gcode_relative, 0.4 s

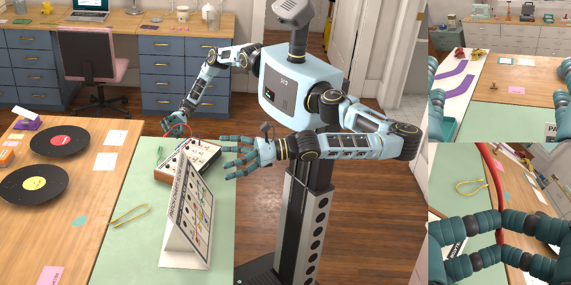R 346 -483 204, 82 53 -20, 53 -58 62, 0, tips 19 -4 109, 19 7 110, -19 6 109, -19 -4 109. L 544 328 630, 88 -45 -15, -46 -89 0, 112, tips 19 66 131, 19 -66 131, -19 -66 131, -19 66 131. Base. Camera 1134 1234 1374, -43 -72 -54, -86 50 2

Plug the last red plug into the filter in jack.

T1 G91 G1 X-13.4 Y3.5 Z-0.9 A9.5 B-0.8 C-11.5 S0.0
